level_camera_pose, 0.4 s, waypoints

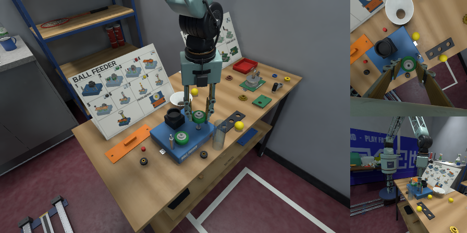R 53 492 507, 0 100 0, 100 0 2, 54. Base. Camera 626, -6 70 71, 100 8 0
R513623377500600500600500502054 B500500500

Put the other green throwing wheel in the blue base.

R513624377500600500600500502044
